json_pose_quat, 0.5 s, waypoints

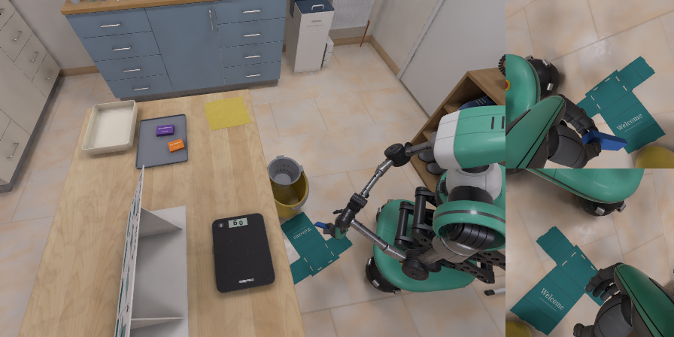R 476 93 360, 59 -8 -80, -69 45 -56, 50, tips 15 14 124, 21 79 126, 4 79 126, -12 80 122, -27 82 110. L 516 198 425, 48 -39 -79, 68 -41 61, 9, tips 15 -33 125, 21 -57 126, 4 -57 126, -12 -50 122, -27 -52 109. Base. Camera 659 753 1657, 25 -49 -83, -90 -43 -2
{"right": {"position": [0.476, 0.093, 0.360], "rotation": [0.246, -0.485, 0.816, -0.196], "gripper": 0.050, "thumb": [0.015, 0.014, 0.124], "index": [0.021, 0.079, 0.126], "middle": [0.004, 0.079, 0.126], "ring": [-0.012, 0.080, 0.122], "little": [-0.027, 0.082, 0.110]}, "left": {"position": [0.516, 0.198, 0.425], "rotation": [0.302, 0.829, 0.454, 0.123], "gripper": 0.009, "thumb": [0.015, -0.033, 0.125], "index": [0.021, -0.057, 0.126], "middle": [0.004, -0.057, 0.126], "ring": [-0.012, -0.050, 0.122], "little": [-0.027, -0.052, 0.109]}, "base": [0.000, 0.000, 0.000]}

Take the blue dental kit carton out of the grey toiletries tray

{"right": {"little": [-0.027, 0.081, 0.109]}, "left": {"position": [0.521, 0.196, 0.428], "rotation": [0.303, 0.829, 0.453, 0.123], "gripper": 0.000, "thumb": [0.015, -0.039, 0.123], "index": [0.021, -0.053, 0.125], "middle": [0.004, -0.054, 0.125]}}
